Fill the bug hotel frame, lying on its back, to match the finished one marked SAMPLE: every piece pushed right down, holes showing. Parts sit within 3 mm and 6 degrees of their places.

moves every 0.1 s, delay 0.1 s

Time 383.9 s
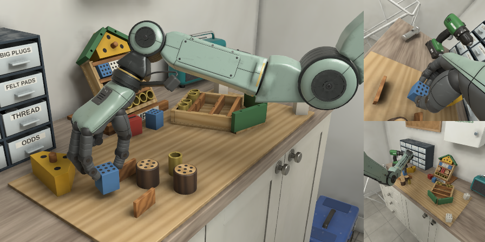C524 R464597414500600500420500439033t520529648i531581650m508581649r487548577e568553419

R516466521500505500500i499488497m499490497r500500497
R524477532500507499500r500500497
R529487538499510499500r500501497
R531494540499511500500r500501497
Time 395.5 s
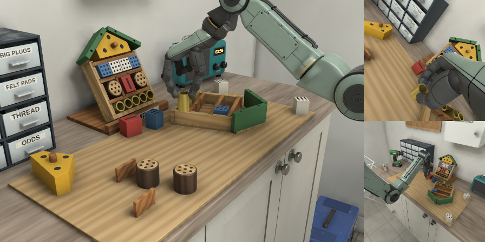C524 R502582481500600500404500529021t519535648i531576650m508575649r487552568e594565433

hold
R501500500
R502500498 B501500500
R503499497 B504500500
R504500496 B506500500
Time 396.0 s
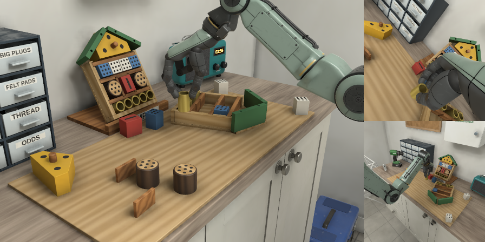C524 R502582480500600500404500529021t519535648i531576650m508575649r487552568e594565433

R505501496 B507500500
R506501495 B509500500
R508499493 B510500500
R508500492 B511500500
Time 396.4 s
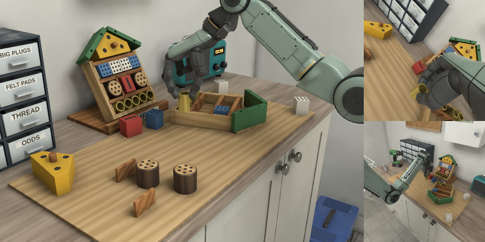C524 R502582481500600500404500529021t519535648i531576650m508575649r487552568e594566433

R509501491 B513500500
R510500491 B514500500
R511500491 B515500500
R512501490 B516500500
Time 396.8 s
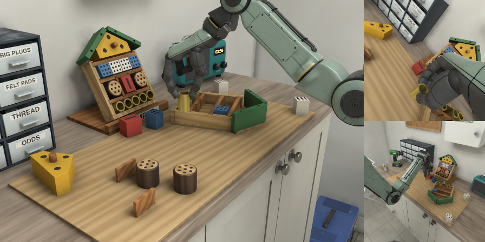C524 R502582480500600500404500529021t519535648i531576650m508575649r487552568e593568434

R512500490 B516500500
R512500490 B515500500
R511500490 B515500500
R511500489 B516500500
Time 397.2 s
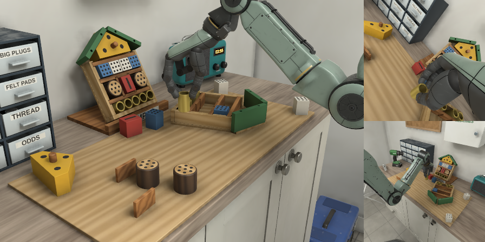C524 R502582481500600500404500529021t519535648i531576650m508575649r487552568e592570435

R511500490 B515500500
R510500491 B514500500
R510500491 B514500500
R510500491 B513500500
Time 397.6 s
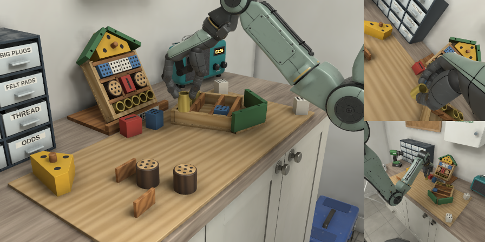C524 R502582481500600500404500529021t519535648i531576650m508575649r487552568e591572436

R508500493 B511500500
R507499494 B509500500
R506500494 B508500500
R505500495 B506500500
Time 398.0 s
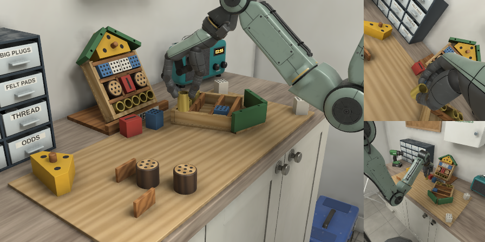C524 R502582481500600500404500529021t519535648i531576650m508575649r487552568e591573436

R503500497 B504500500
R502500499 B503500500
hold
hold
